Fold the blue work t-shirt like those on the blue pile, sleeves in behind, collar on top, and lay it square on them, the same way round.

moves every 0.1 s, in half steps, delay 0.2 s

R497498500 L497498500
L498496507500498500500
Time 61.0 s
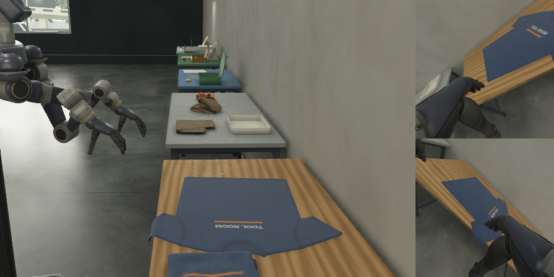C516 R407623629500600500598500520096t515488623i521606624m504606625r487607622l472604602e366587691 L415631715500600500402500480096t515512623i521394624m504394625r487393622l472396602e336633732

L499492520500496500500
L498486540501494499500
L500480559500492497500
L499478574500488497500
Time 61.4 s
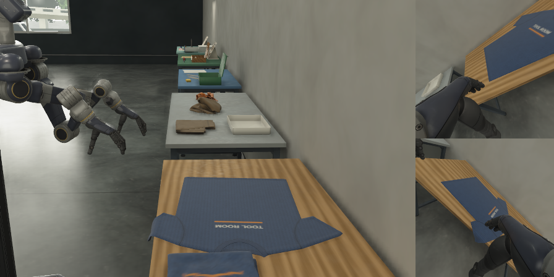C516 R407623629500600500598500520096t515488623i521606624m504606625r487607622l472604602e366587691 L415630718500600500403500478096t515512623i521394624m504394625r487393622l472396602e336632733

L499476576501484499500
L499474576503484497500
R499500499 L499474576503484497500
L499474579503484497500
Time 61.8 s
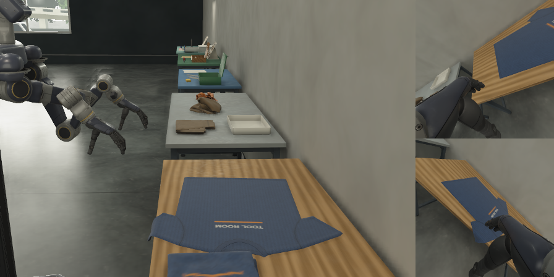C516 R407622629500600500598500520096t515488623i521606624m504606625r487607622l472604602e366587691 L415626733501600501405502468096t515512623i521394624m504394625r487393622l472396602e338632735

L500472581500484497500
L500472581500484497500
L498474582503484497500
L500474584503484497500
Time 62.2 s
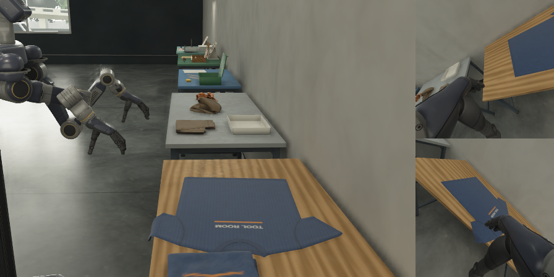C516 R407623629500600500598500520096t515488623i521606624m504606625r487607622l472604602e366587691 L415620751503600502410504457096t515512623i521394624m504394625r487393622l472396602e341630739

L500472584502484496500
L498472582503484497500
L498472582503484497500
L498472582502484496500
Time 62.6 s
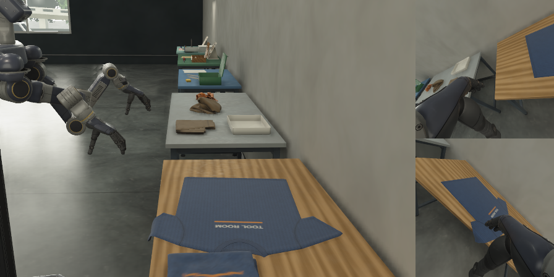C516 R407623629500600500598500520096t515488623i521606624m504606625r487607622l472604602e366587691 L416614769505600504416506447096t515512623i521394624m504394625r487393622l472396602e345627744

L498474582502484496500
L496474582501484499500
L493472582501484499500
L489474580503484497500
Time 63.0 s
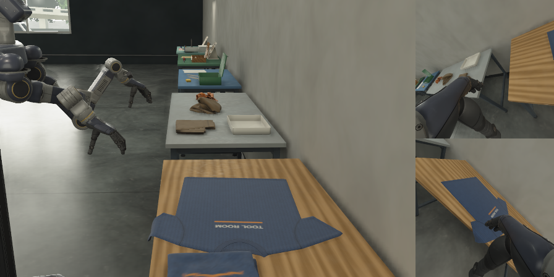C516 R407623629500600500598500520096t515488623i521606624m504606625r487607622l472604602e366587691 L416609788506600505423508437096t515512623i521394624m504394625r487393622l472396602e349622751

L486476580503482497500
L483476580503482497500
L482476578503482497500
L476478578503480497500
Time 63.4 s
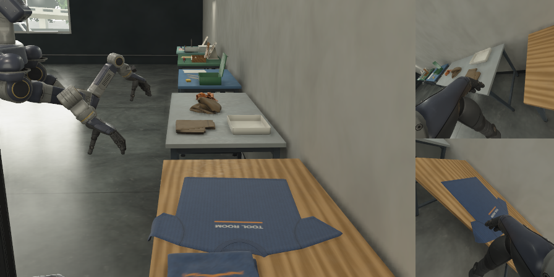C516 R407623629500600500598500520096t515488623i521606624m504606625r487607622l472604602e366587691 L414604806506600507432509428096t515512623i521394624m504394625r487393622l472396602e353617758

L473480578503480497500
L470480578503480497500
L467480578504480499500
L466480576503480500500
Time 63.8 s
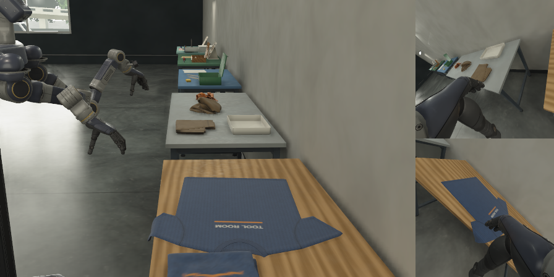C516 R407623629500600500598500520096t515488623i521606624m504606625r487607622l472604602e366587691 L409599824507599510443512419096t515512623i521394624m504394625r487393622l472396602e354612765

L466480576501480499500
L465480575503480497500
L465480575504480499500
L465482572504480499500
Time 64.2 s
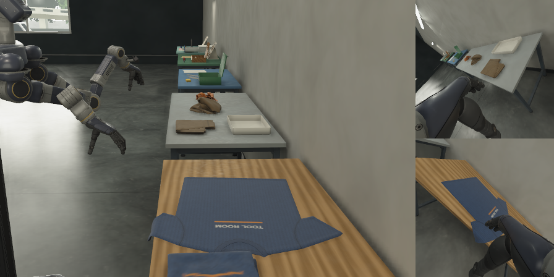C516 R407623629500600500598500520096t515488623i521606624m504606625r487607622l472604602e366587691 L402595841506599512456513411096t515512623i521394624m504394625r487393622l472396602e354606772

L466482570504480499500
L466482570504480499500
L468482569501480499500
L468482569501482499500
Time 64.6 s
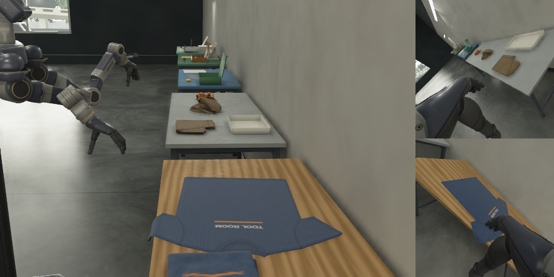C516 R407623629500600500598500520096t515488623i521606624m504606625r487607622l472604602e366587691 L395592858504599515470515406096t515512623i521394624m504394625r487393622l472396602e353600780

L468482566504484499500
L473484554504488499500
L481488536501490499500
L488492519
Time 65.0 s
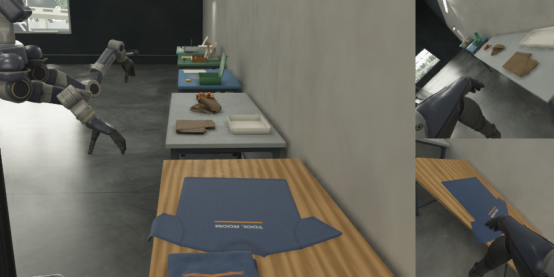C516 R407623629500600500598500520096t515488623i521606624m504606625r487607622l472604602e366587691 L388589873503599516483516403096t515512623i521394624m504394625r487393622l472396602e351592787

L494496505503498500500
hold
hold
hold
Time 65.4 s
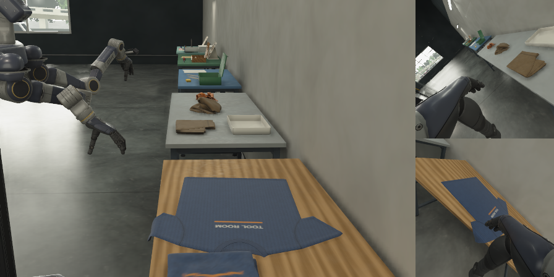C516 R407623629500600500598500520096t515488623i521606624m504606625r487607622l472604602e366587691 L386588878502599517486517402096t515512623i521394624m504394625r487393622l472396602e350589790

hold
hold
L496496493
L496494493
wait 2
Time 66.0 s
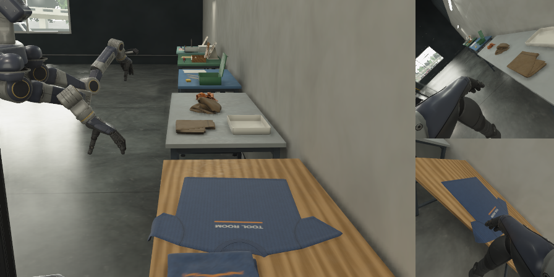C516 R407623629500600500598500520096t515488623i521606624m504606625r487607622l472604602e366587691 L386588877502598517486517403096t515512623i521394624m504394625r487393622l472396602e349589789

hold
R503498492500502500500 L504498486500504500500
R509494484500504500500 L510500469500506500500
R518490473500508497500 L520502450500510500500
R525488465500510497500 L528504432500514500500
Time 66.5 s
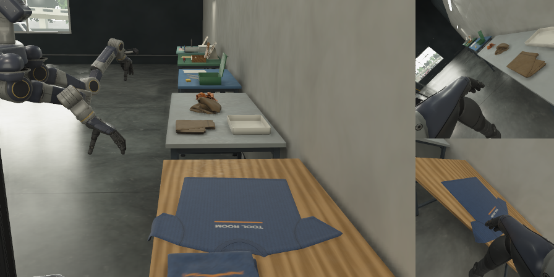C516 R408622628500600500598500520096t515488623i521606624m504606625r487607622l472604602e367587691 L386587876502598517485517403096t515512623i521394624m504394625r487393622l472396602e350590789

R529488461500512497500 L531504424499516501500
R529486461500514497500 L533504422499518501500
R529484461500516497500e526484482 L531504424497520500500
R528484459500516497500e526484482 L533506422497520500500
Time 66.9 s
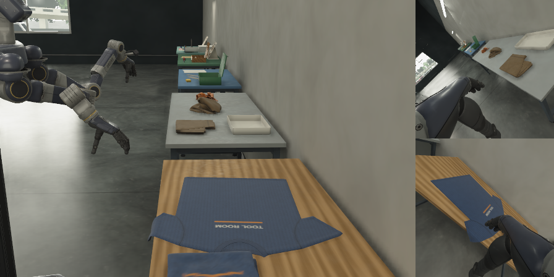C516 R413620622501600500599499513096t515488623i521606624m504606625r487607622l472604602e373586686 L392588863504598517476517405096t515512623i521394624m504394625r487393622l472396602e352596783

R529484458500514497500e527490479 L533506420499520501500
R532486458499514496500e524488479 L534506418499520501500
R532486458499516496500 L534506418499520501500
R531484456500516497500 L534506418497520500500
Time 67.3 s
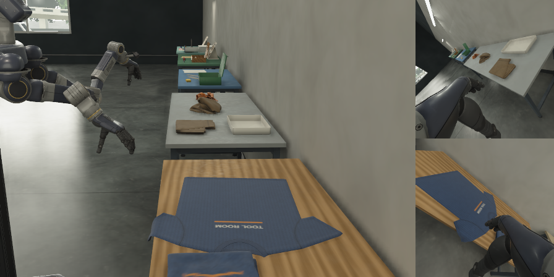C516 R420617614503600500600497501096t515488623i521606624m504606625r487607622l472604602e379583681 L400590847506599515462516409096t515512623i521394624m504394625r487393622l472396602e354602776

R531484456500514497500 L536504417497520500500
R532484458499514496500 L534506415499520501500
R532484458499516496500 L533506417500520500500
R529484458500516497500 L533506417499520499500
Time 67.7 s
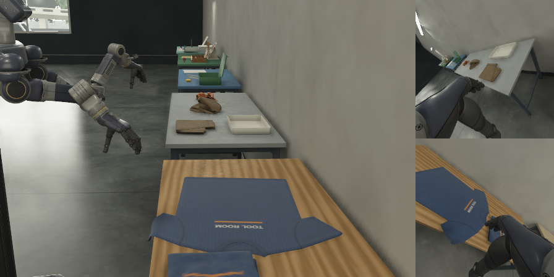C516 R427614605505600499599495490096t515488623i521606624m504606625r487607622l472604602e384580676 L408592829508599513448515416096t515512623i521394624m504394625r487393622l472396602e356606769

R529486458500514497500e520484474 L533504417497520500500
R531486456499514496500 L531506418499520501500
R528484456499516496500 L530506417499520501500
R525484456499516499500 L527506416499520501500
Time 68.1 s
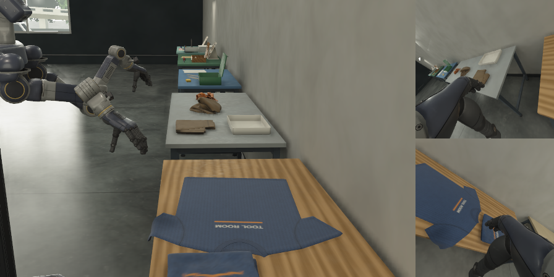C516 R435610595507600499598493479096t515488623i521606624m504606625r487607622l472604602e389578670 L416593811510599511436515424096t515512623i521394624m504394625r487393622l472396602e358610762

R525486456499516499500 L524506416499522501500
R525488456499516496500 L524506416499524501500
R525486456499514496500 L523506415499524501500
R524486455497514497500e513490472 L522506413499522501500
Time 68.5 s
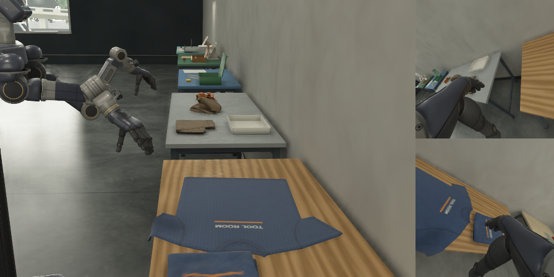C516 R441608586508600497594492467096t515488623i521606624m504606625r487607622l472604602e392576664 L423595793510599509425514435096t515512623i521394624m504394625r487393622l472396602e359612755

R522488453497516497500e511492474 L519506413499522501500
R521490454497516497500e511492471 L516506413499524501500
R521488454497516497500 L516506413499524501500
R518488454497516497500 L517506415500522500500
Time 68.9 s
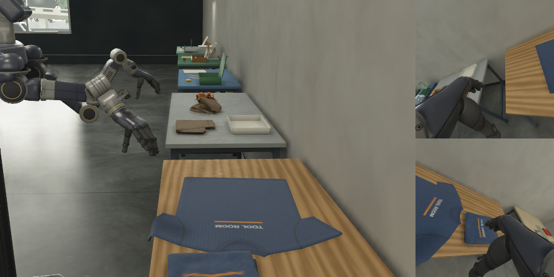C516 R447605576509599495590489457096t515488623i521606624m504606625r487607622l472604602e395574657 L428597774510599507415512449096t515512623i521394624m504394625r487393622l472396602e359613748

R518488454497514497500 L516508416500522500500
R520488453497514497500 L515506414499524501500
R521488454499516496500 L515506414499524501500
R519488456499516496500 L516506416499524501500
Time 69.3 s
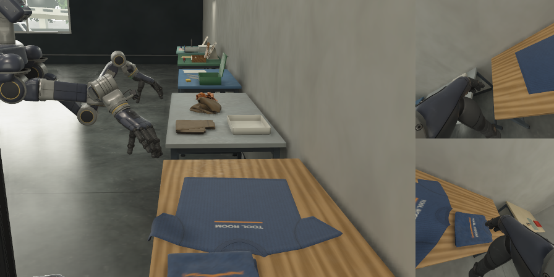C516 R452603565510599493584487447096t515488623i521606624m504606625r487607622l472604602e398573650 L432598755511599505407512465096t515512623i521394624m504394625r487393622l472396602e360615742

R518488457497516497500 L514506417499522501500
R518488457497516497500e506490465 L516506419499522501500
R519488459497514497500 L516506422499522501500
R518486460497514497500 L514506423499524501500
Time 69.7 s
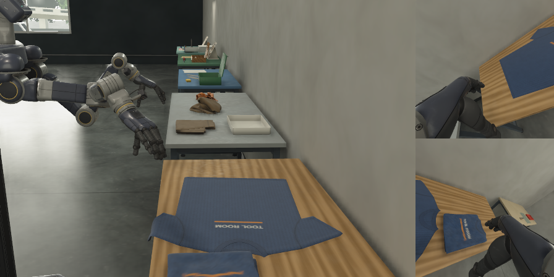C516 R457601555511599490577485438096t515488623i521606624m504606625r487607622l472604602e399573642 L436600736510599503402510482096t515512623i521394624m504394625r487393622l472396602e361614736

R516488461499514499500 L513504424497520500500
R515490463499512499500 L511504428499516499500
R511490471499508499500 L507504445500514500500
R507492483499506499500 L505502466500510500500
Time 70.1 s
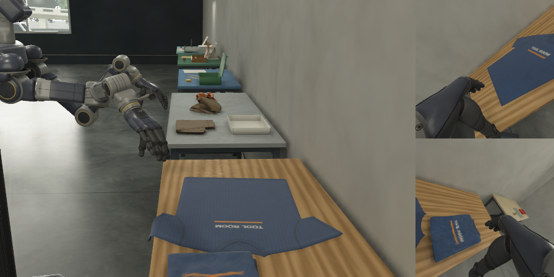C516 R462599546511599488569484430096t515488623i521606624m504606625r487607622l472604602e400571634 L440601718509600500400509498096t515512623i521394624m504394625r487393622l472396602e362612731

R500494494 L501500486
hold
hold
R497498503
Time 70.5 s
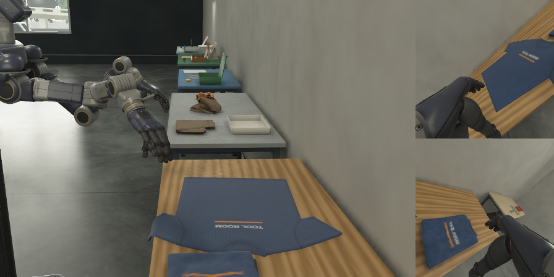C516 R464598541511599487566483427096t515488623i521606624m504606625r487607622l472604602e400570629 L442602709509600500401509506096t515512623i521394624m504394625r487393622l472396602e362611728

hold
L497498500
L497498503
R494496503
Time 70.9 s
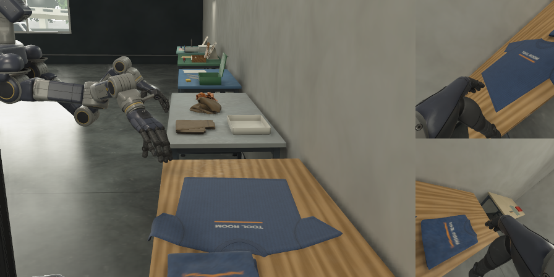C516 R464598541511599487566483427096t515488623i521606624m504606625r487607622l472604602e400570629 L442602709509600500401509505096t515512623i521394624m504394625r487393622l472396602e362611728

hold
hold
R497496503 L497500503
hold
